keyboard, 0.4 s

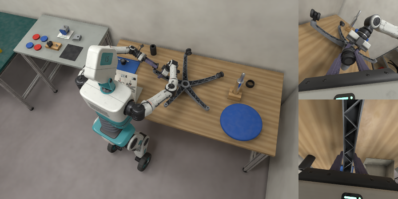R -57 1712 1228, -45 86 23, -44 0 -90, 39. L -87 1614 1259, 81 43 -41, -5 -64 -77, 49. Base. Camera 1806, -8 87 50, 100 9 0

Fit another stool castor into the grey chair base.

R> x11 L> a2 f9 x10
